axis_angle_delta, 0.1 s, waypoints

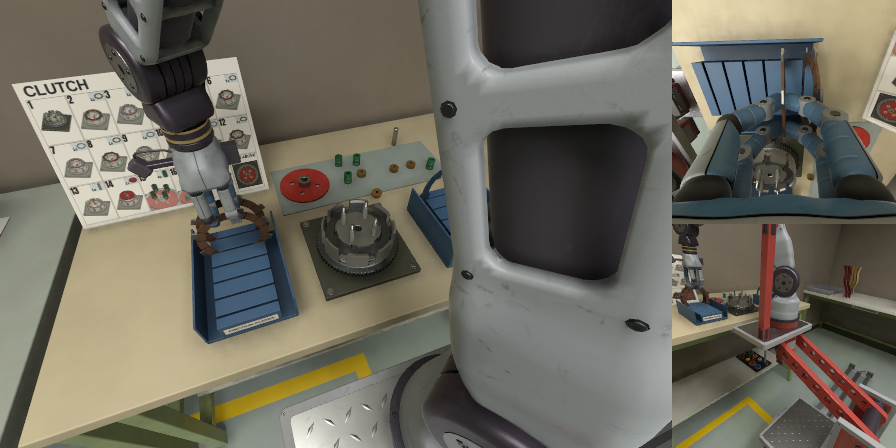R 675 235 999, 0 0 -100, 100 0 0, 0, tips 19 -6 145, 18 6 145, -18 6 145, -18 -6 145. Base. Head -19 49. Camera 287 165 1373, 62 -21 -76, -32 -95 0

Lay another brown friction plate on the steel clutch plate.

position: 0.0 0.0 1.3; rotation: 0.41 0.91 -0.01 0.5; thumb: 0.0 3.2 -2.3; index: 0.0 -4.4 -3.7; middle: 0.0 -4.3 -3.7; ring: 0.0 4.4 -3.7
base: 0.0 0.0 0.0
head: -0.3 0.0
